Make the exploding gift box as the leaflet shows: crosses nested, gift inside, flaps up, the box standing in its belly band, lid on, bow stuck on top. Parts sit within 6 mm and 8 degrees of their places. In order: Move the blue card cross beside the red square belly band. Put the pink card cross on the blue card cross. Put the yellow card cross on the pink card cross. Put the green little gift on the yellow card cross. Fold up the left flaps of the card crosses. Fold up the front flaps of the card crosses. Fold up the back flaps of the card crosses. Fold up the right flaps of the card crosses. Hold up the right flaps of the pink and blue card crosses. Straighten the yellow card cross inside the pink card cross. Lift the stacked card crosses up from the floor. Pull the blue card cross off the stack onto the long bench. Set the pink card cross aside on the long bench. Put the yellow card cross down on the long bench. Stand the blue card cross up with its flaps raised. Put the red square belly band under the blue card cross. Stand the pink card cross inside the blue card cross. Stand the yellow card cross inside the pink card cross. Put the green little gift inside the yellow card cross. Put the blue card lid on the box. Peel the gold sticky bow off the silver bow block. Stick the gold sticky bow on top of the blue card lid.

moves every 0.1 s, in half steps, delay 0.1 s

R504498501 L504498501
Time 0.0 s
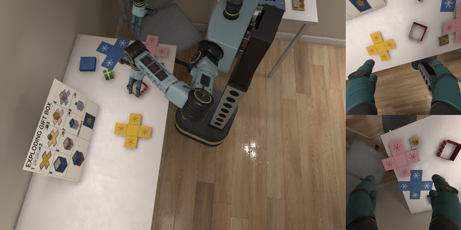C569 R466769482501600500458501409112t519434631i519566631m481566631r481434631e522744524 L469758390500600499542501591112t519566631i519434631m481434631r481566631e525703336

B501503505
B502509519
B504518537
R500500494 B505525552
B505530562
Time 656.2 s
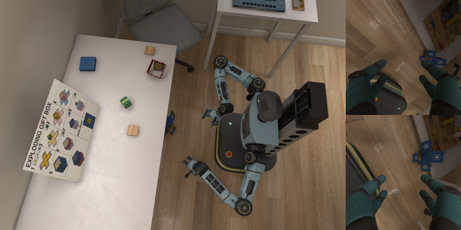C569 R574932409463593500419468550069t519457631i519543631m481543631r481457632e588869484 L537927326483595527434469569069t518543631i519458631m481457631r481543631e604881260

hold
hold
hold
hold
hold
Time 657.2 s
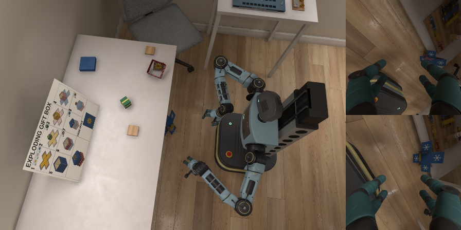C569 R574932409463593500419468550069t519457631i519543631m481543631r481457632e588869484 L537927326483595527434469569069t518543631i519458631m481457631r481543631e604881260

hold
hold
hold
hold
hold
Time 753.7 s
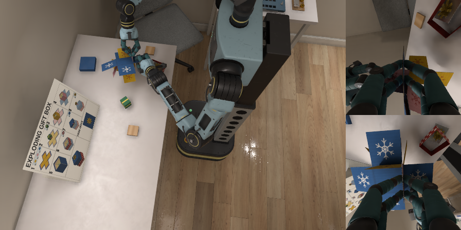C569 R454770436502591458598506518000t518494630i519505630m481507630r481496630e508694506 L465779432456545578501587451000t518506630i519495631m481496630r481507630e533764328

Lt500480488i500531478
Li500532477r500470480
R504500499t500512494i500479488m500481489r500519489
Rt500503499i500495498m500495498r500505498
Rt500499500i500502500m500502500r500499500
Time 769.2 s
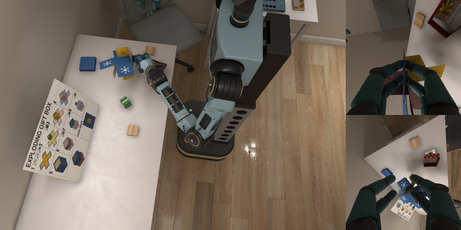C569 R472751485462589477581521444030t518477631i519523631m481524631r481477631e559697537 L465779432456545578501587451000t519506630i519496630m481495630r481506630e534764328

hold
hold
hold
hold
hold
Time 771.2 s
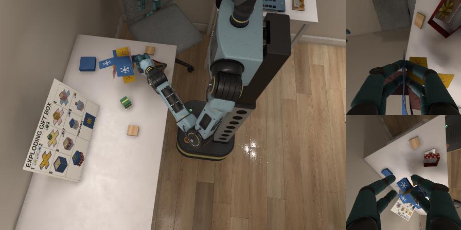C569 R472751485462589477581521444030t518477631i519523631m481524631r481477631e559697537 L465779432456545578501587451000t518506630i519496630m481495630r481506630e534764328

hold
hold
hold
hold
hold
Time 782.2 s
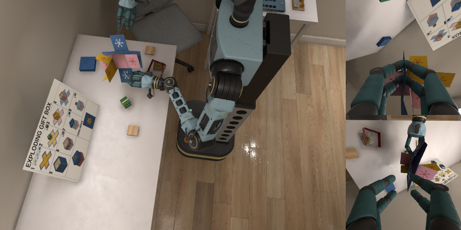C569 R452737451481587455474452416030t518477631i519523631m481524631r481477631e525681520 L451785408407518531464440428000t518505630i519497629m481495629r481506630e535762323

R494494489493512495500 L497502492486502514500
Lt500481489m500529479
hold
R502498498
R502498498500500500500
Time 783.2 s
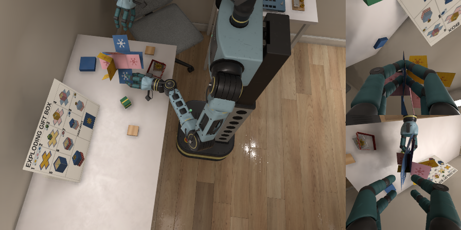C569 R450736449481586454467450420030t518477631i519523631m481524631r481477631e523681519 L451785407406514531468432433000t518505630i519497629m481495629r481506630e534762323

hold
L502500498
hold
hold
hold
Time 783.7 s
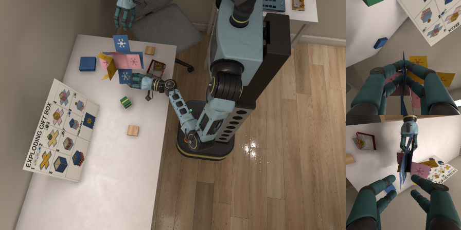C569 R450736449481586454467450420030t518477631i519523631m481524631r481477631e523681519 L451785407406514531468433433000t518505630i519497629m481495629r481506630e534762323

hold
Lm500529479
hold
hold
hold
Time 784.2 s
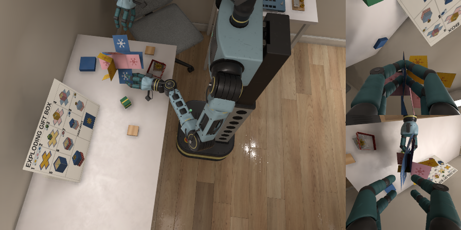C569 R450736449481586454467450420030t518477631i519523631m481524631r481477631e523681519 L451785407406514531468433433000t518505630i519498629m481495629r481506630e534762323

hold
hold
hold
hold
hold
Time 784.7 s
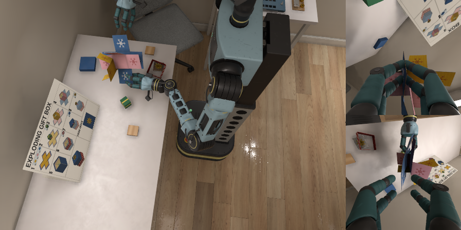C569 R450736449481586454467450420030t518477631i519523631m481524631r481477631e523681519 L451785407406514531468432433000t518505630i519498629m481495629r481506630e534762323

hold
hold
hold
hold
hold
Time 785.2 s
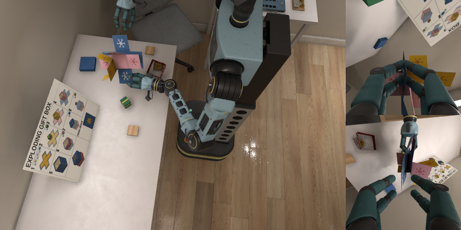C569 R450736449481586454467450420030t518477631i519523631m481524631r481477631e523681519 L451785407406514531468433433000t518505630i519498629m481495629r481506630e534762323

hold
Li500527481r500470479
hold
R502500498
R499512494500500498500
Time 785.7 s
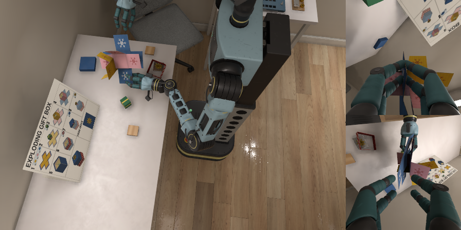C569 R450736449481586454467450420030t518477631i519523631m481524631r481477631e523681519 L451785407406514531468432433000t518505630i519498629m481495629r481506630e534762323

R494528487
R487550476497498496500e471514478
R481566466497498494500
R478578461497498492500
R476580461497498494500 L502498498
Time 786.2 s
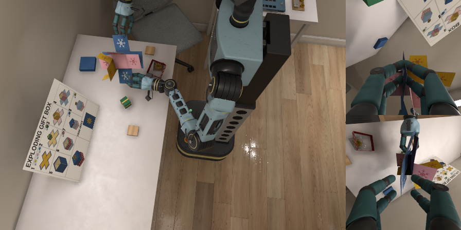C569 R448744445484586452466450420030t518477631i519523631m481524631r481477631e519683516 L451785407406514531468432433000t518505630i519498629m481495629r481506630e534762323

R481574464497500494500
R486564470497500496500
R489548477497500496500
R492534483
R495518491 Li500526482
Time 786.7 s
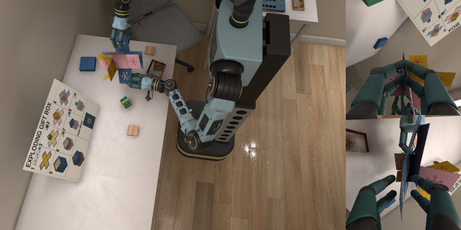C569 R444758439488586451465450421030t518477631i519523631m481524631r481477631e511691509 L451785407406514531468432433000t518505630i519498629m481495629r481506630e534762323

R499510494
hold
hold
hold
hold
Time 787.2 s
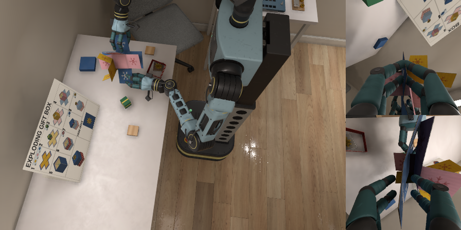C569 R443760438488586450465450421030t518477631i519523631m481524631r481477631e510692508 L451785407406514531468433433000t518505630i519498629m481495629r481506630e534762323

hold
R502498502
hold
hold
hold
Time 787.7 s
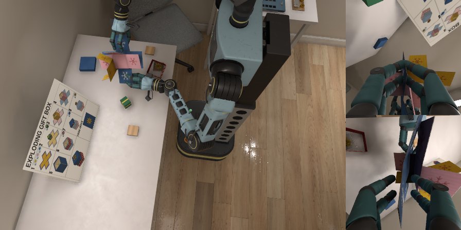C569 R443760438488586450465450421030t518477631i519523631m481524631r481477631e510692508 L451785407406514531468433433000t518505630i519498629m481495629r481506630e534762323

hold
hold
Rt500503500i500497500m500497500r500501501
Rt500506500i500494500m500494500r500504501
hold
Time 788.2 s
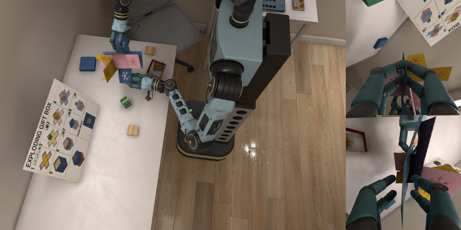C569 R443760438488586450465450421028t518478631i519522631m481522631r481477631e510692508 L451785407406514531468432433000t518505630i519498629m481495629r481506630e534762323

Rt500506500i500494500m500494500r500506500 Lt501482490i499525483r500470478
Rt500506500i500494500m500494500r500506500
Rt500506500i500494500m500494500r500506500
Rt500506500i500494500m500494500r500506500
Rt500506500i500494500m500494500r500506500
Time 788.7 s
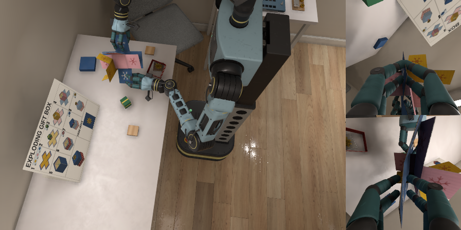C569 R443760438488586450465450421009t518488631i519513631m481513631r481485632e510692508 L451785407406514531468433433000t519504630i519498629m481496629r481506630e534762323

Rt500506500i500494500m500494500r500506500
Rt500506500i500494500m500494500r500506500
Ri500500499m500495500r500506500
Rt500508496i500489495m500489495r500511495
Rt500517489i500474484m500476484r500524485
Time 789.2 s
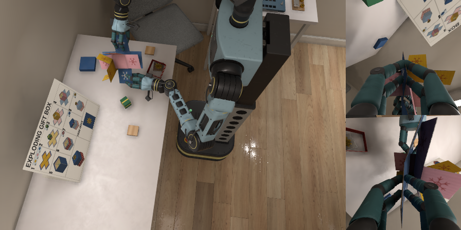C569 R443760438488586450465450421000t518494632i519509632m481507632r481493632e510692508 L451785407406514531468433433000t519504630i519498629m481496629r481506630e534762323

Rt500524483i500463472m500465472r500534473
Ri500463472m500465472r500534473
Ri500464472r500533474
Rm500466473
hold
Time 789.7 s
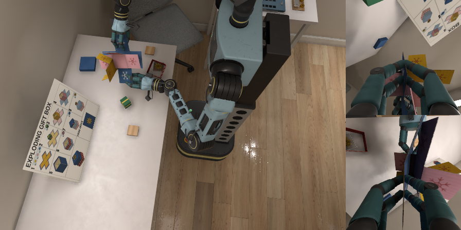C569 R443760438488586450465450421000t518496630i519506630m481505630r481495630e510692508 L451785407406514531468433433000t519505630i519498629m481496629r481506630e534762323

hold
R504500501492502501500e505502507 L505502503504498499500
R506500503486504504500 L505504507508498499500
R509504505475508505500 L510508513514496498500
R509506507467512507500 L512510516518494498500
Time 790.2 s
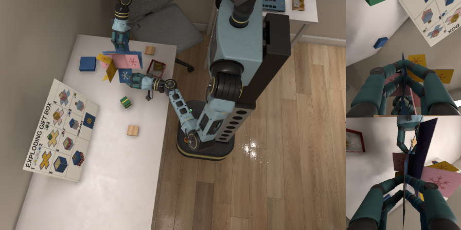C569 R443760438486584447464446424000t518496630i519506631m481505630r481495630e511692509 L451786407406513531468434431000t519505630i519497630m481496629r481506630e535762323

R509508507461514507500 L513510520520492495500
R509508507459514510500 L511510523522492495500
R509510505459514510500 L511512523524492495500
R509512505459514510500 L511512523524492495500
R508512503459514508500 L511512521524492495500
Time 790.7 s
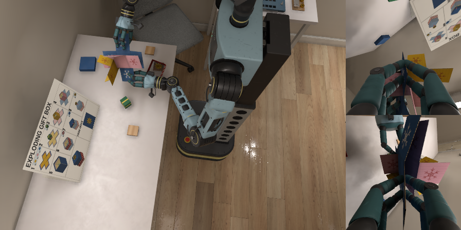C569 R444761439476566429462426445000t518496630i519506631m481505630r481495630e518702518 L453788411405512527470446421000t519505630i519497630m481496629r481506630e537765329

R508512503457514508500 L511514521522492495500t499480488r500469477
R508512503457514510500 L509514521522492497500m500528480
R509514505459514510500 L511514519522494497500
R509512505463514509500e545584504 L508512517522494495500
R507510505467512507500 L508510513518494496500
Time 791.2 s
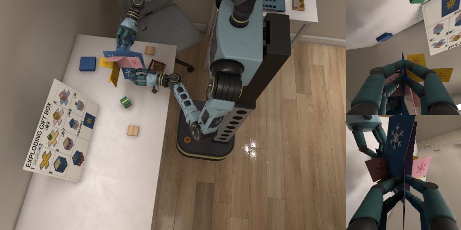C569 R445763440464541416463411472000t518496630i519506631m481505631r481495630e527716523 L455792416404511524473460412000t518506630i519497630m481496629r481506630e539767335

R506506503473508506500 L508508511514494496500
R504504501480506505500e525552493 L507506507510496499500
R504502499 Lt501480488r500471479
R502500500494502501500 L504502499504500499500
hold
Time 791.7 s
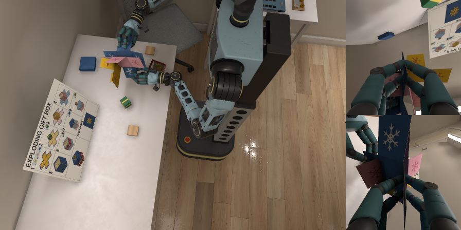C569 R445764441459527413465407488000t518496630i519506630m481505631r481495630e533728523 L456793418403511522475467409000t518506631i519497630m481495629r481505630e540768339

hold
hold
hold
hold
Lt500481489i500524485m500526483r500473482
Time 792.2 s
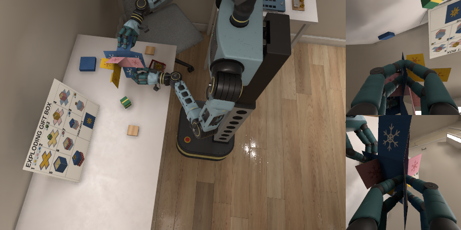C569 R445764441459526413465407489000t518496630i519506630m481505631r481495630e534729523 L456793418403511522475468409000t519507631i519497630m481495629r481506630e540768339

Lt500491495i500512494m500513493r500487493
Lt500501500i500499500m500500499r500501500
R504498497 Lt500502500i500497500m500498500r500503500
Lt500504500i500496500m500496500r500504500
Rt500522486m500465472r500532475 Lt500512499i500485500m500487500r500514500
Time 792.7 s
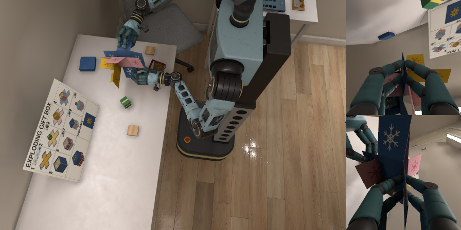C569 R445764441458526413465407489000t518496630i519506630m481506631r481495630e534729523 L456793418403511522475468409000t519510631i519494630m481492630r481508630e540768339

Lt500515500i500483501m500484501r500514501
Lt500510500m500488501
hold
hold
hold
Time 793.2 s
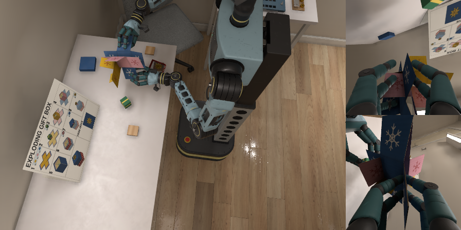C569 R446764440459526413465407489000t518496630i519506630m481505630r481495630e534729523 L456793418403511522475468409030t519523631i519478631m481478631r481522631e540768339

Lr500501500
hold
hold
hold
hold
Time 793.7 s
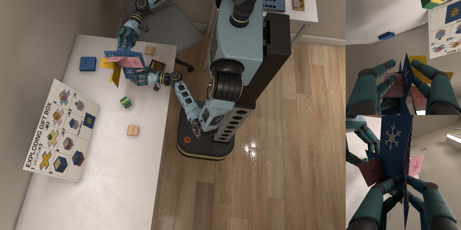C569 R446764440459526413465407489000t518496630i519506630m481505630r481495630e534729523 L456793418403511522475468409030t519523631i519477631m481477631r481523631e540768339

L521496493
L545492488
L578490481
L598486477
L599484470503500495500
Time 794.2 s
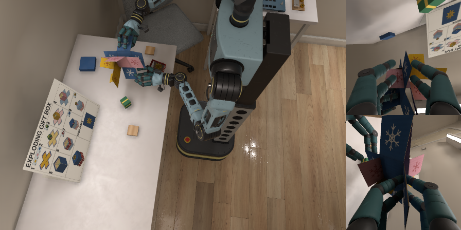C569 R446764440459526413465407489000t518496630i519506630m481505630r481495630e534729523 L464792416403512523475468409030t519523631i519477631m481477631r481523631e543768336

L580482465505500491500
L542482456511500480500
L507482447516502472500
L484478440519502465500
L475476435521502463500e484466427
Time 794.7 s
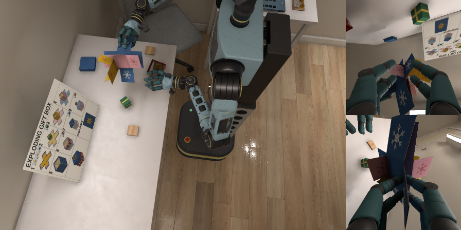C569 R446764440459526413465407489000t518496630i519506630m481505630r481495630e534729523 L475789408406522524471477407030t519523631i519477631m481477631r481523631e552765325

L475474437521502461500
L475476437523504461500
R502498500 L474474439523504461500
L474476439521504461500
L474476439521504461500
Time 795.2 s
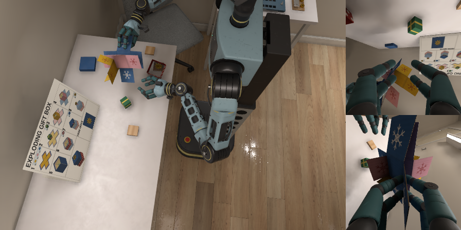C569 R446764440459526413465407489000t518496630i519506630m481505630r481495630e534729523 L470785395416543532465501406030t519523631i519477631m481477631r481523631e547756310

L474476441521504461500
L476476443521504459500
L475474447521504459500
L471466462521502459500
Rt500521487i500464471m500465471r500531476 L467456480523502459500
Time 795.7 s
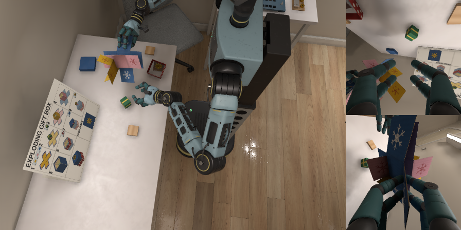C569 R445764440459526413465407489000t518496630i519506630m481505630r481495630e534729523 L464781384431560542466525409030t519523631i519477631m481477631r481523631e538740296

L464446499523502459500
L463442511523504459500
L462440519521504461500
L463438521521504461500
L463438521523504461500
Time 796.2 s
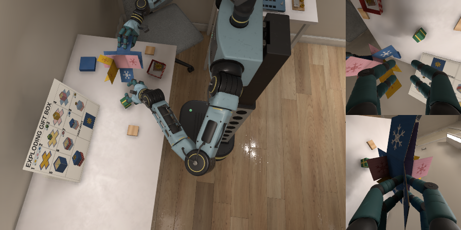C569 R445764440459526413465407489000t518496630i519506630m481505630r481495630e534729523 L457770384451570552475546415030t519523631i519477631m481477631r481523631e528730293

L463440521523504459500
L463440521523504459500
L465438523523506459500
L467438523523506461500
L467438523523504461500
